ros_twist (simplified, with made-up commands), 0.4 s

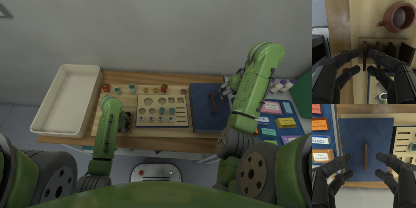R 447 -351 279, 0 0 -100, 0 100 0, 43, tips 18 -30 147, 18 30 147, -18 30 147, -18 -30 147. L 362 187 83, -1 0 -100, 100 -1 -1, 13, tips 18 14 146, 18 -14 147, -18 -14 147, -18 14 147. Base. Head 0 62. Camera 96 -1 861, 47 0 -88, 0 -100 0

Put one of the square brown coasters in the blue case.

right_twist: {linear: {x: 0.000, y: 0.000, z: 0.000}, angular: {x: 0.00, y: 0.00, z: 0.00}}
right_gripper: {position: 0.044}
right_thumb: {thumb_x: 0.000, thumb_y: 0.000, thumb_z: 0.000}
right_index: {index_x: 0.000, index_y: 0.000, index_z: 0.000}
right_middle: {middle_x: 0.000, middle_y: 0.000, middle_z: 0.000}
right_ring: {ring_x: 0.000, ring_y: 0.000, ring_z: 0.000}
left_twist: {linear: {x: 0.000, y: 0.000, z: -0.015}, angular: {x: 0.00, y: -0.01, z: -0.02}}
left_gripper: {position: 0.013}
left_thumb: {thumb_x: 0.000, thumb_y: 0.000, thumb_z: 0.000}
left_index: {index_x: 0.000, index_y: 0.000, index_z: 0.000}
left_middle: {middle_x: 0.000, middle_y: 0.000, middle_z: 0.000}
left_ring: {ring_x: 0.000, ring_y: 0.000, ring_z: 0.000}
cmd_vel: {linear: {x: 0.000, y: 0.000}, angular: {z: 0.000}}
head: {pan: 0.00, tilt: 0.00}
